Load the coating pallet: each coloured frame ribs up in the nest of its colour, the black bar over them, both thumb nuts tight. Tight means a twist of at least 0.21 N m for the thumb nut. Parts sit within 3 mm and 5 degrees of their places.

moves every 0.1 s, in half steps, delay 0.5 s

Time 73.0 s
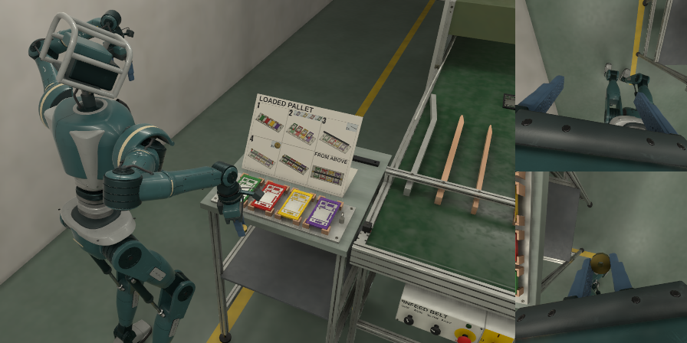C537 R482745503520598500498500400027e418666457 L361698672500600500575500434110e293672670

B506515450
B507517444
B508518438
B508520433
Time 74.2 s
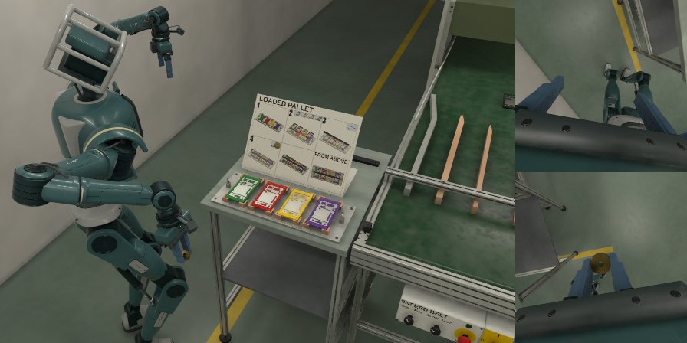C537 R436745475518598491451501413027e358666465 L409698681500600500536500407110e348672711

B510523421
B510522423
B509522427
B508521431
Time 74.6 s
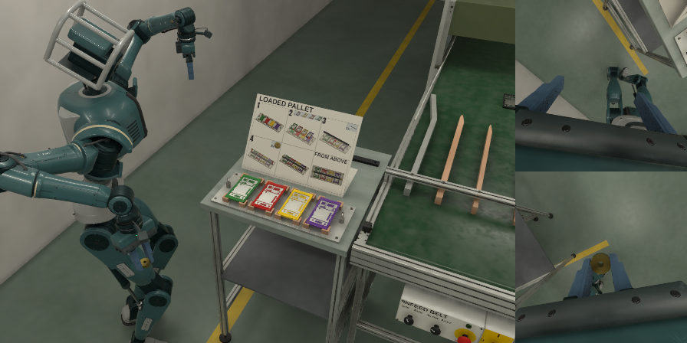C537 R409745470515598487431501428027e330666480 L434698676499600500511500401110e382672721

B508519435
B507517440
B506516446
B506514453
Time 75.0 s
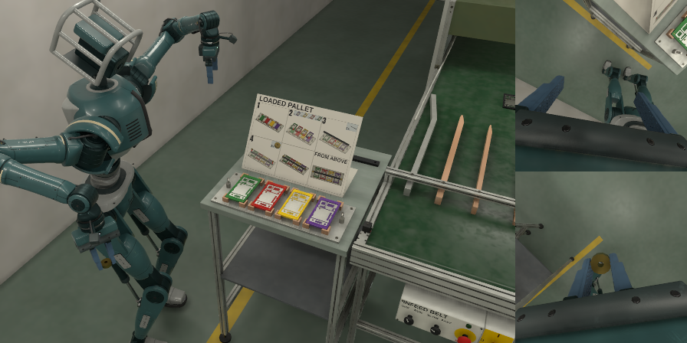C537 R383745472511598483416501446027e309667499 L456698666499600500487500401110e416672721

B505512459
B504510466
B503508473
B502506481
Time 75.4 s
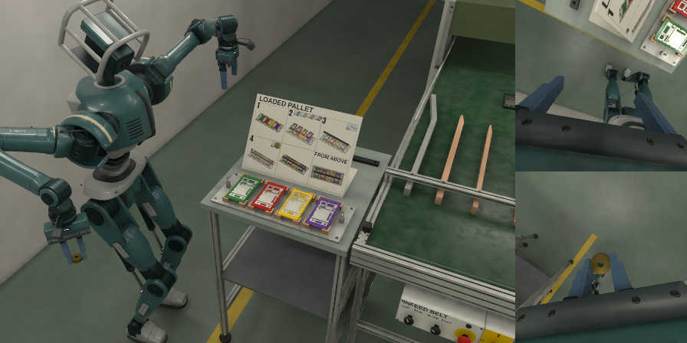C537 R363745477508598482407501463027e295667518 L471698654499600500469500405110e442672716

B501504489
hold
hold
hold
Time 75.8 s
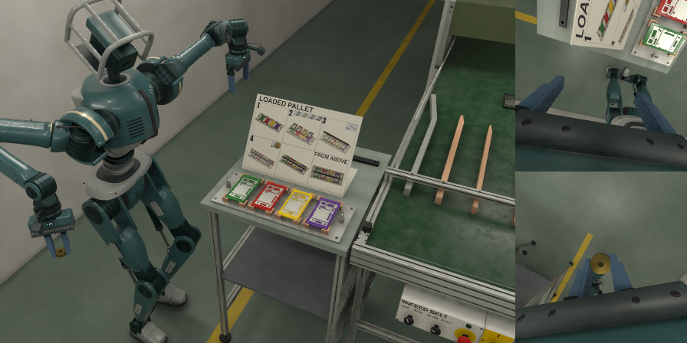C537 R352745482506598481404501473027e289666530 L479698647500600500459500409110e457672711

hold
hold
L506506520500486500460
L514512540500468500460
